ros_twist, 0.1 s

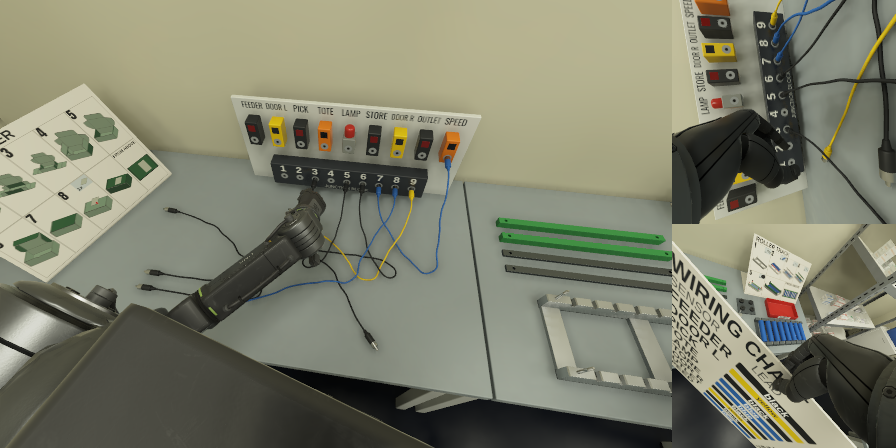R 287 -727 1273, -16 11 -98, 83 -52 -19, 0, tips 12 34 104, 17 43 105, 3 43 104, -11 41 102, -23 41 92. L 507 284 951, 27 69 -67, -94 34 -3, 13, tips 13 -21 104, 12 -57 105, 6 -37 63, -8 -34 55, -18 -32 50. Base. Head 23 54. Camera 118 26 1532, 53 23 -81, 39 -92 0

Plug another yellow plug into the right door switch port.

right_twist: {linear: {x: 0.000, y: 0.000, z: 0.000}, angular: {x: 0.00, y: 0.00, z: 0.00}}
right_gripper: {position: 0.000}
right_thumb: {thumb_x: 0.000, thumb_y: 0.000, thumb_z: 0.000}
right_index: {index_x: 0.000, index_y: 0.000, index_z: 0.000}
right_middle: {middle_x: 0.000, middle_y: 0.000, middle_z: 0.000}
right_ring: {ring_x: 0.000, ring_y: 0.000, ring_z: 0.000}
right_little: {little_x: 0.000, little_y: 0.000, little_z: 0.000}
left_twist: {linear: {x: 0.059, y: 0.015, z: -0.118}, angular: {x: -0.04, y: 0.04, z: -0.04}}
left_gripper: {position: 0.014}
left_thumb: {thumb_x: 0.000, thumb_y: 0.000, thumb_z: 0.000}
left_index: {index_x: 0.000, index_y: 0.000, index_z: 0.000}
left_middle: {middle_x: 0.000, middle_y: 0.000, middle_z: 0.000}
left_ring: {ring_x: 0.000, ring_y: 0.000, ring_z: 0.000}
left_little: {little_x: 0.000, little_y: 0.000, little_z: 0.000}
cmd_vel: {linear: {x: 0.000, y: 0.000}, angular: {z: 0.00}}
head: {pan: 0.00, tilt: 0.00}
